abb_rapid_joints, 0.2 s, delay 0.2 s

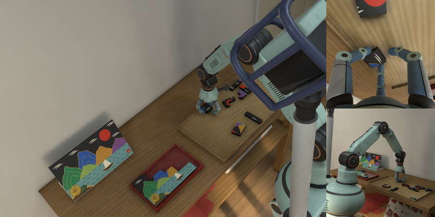R joints 6 40 95 2 37 -128, 513 -57 24, 0 0 -100, -50 87 0, 46, tips 0 -33 147, 24 14 145, -26 16 146. Torso joints 278. Base. Camera -226 748 1221, 56 -40 -73, -69 -71 -13
MoveAbsJ [6.2,39.9,95.2,1.7,37.1,-127.6], vmax, fine, tool0;
g_MoveTo 45.5;
Set_thumb [0.0,-33.3,146.5];
Set_index [24.5,14.2,145.1];
Set_middle [-25.9,16.4,146.3];
Set_torso [277.6];
Set_base [0.0,0.0,0.0];

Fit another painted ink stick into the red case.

MoveAbsJ [5.4,37.3,95.8,1.5,39.0,-124.9], vmax, fine, tool0;
g_MoveTo 41.9;
Set_thumb [0.0,-30.5,145.7];
Set_index [24.7,14.2,145.1];
Set_middle [-24.9,13.4,145.2];
Set_base [-0.1,-0.2,0.0];
